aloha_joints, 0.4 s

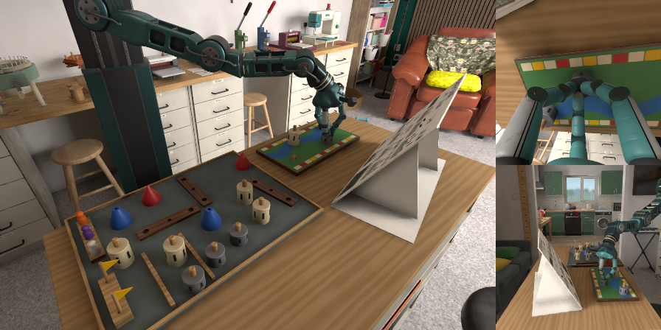R joints -56 65 28 12 -45 164, 444 586 65, 6 14 -99, -37 -91 -15, 7, tips 0 -11 152, 11 6 151, -11 6 151. Torso joints 605. Base. Camera 1065 2 470, -76 35 -56, 43 90 -2
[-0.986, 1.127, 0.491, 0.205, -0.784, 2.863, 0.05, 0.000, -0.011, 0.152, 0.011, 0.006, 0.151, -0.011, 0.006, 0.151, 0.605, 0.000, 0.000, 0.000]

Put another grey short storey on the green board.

[-0.986, 1.130, 0.481, 0.206, -0.778, 2.862, 0.05, 0.000, -0.012, 0.152, 0.011, 0.007, 0.151, -0.011, 0.007, 0.152, 0.605, 0.000, 0.000, 0.000]
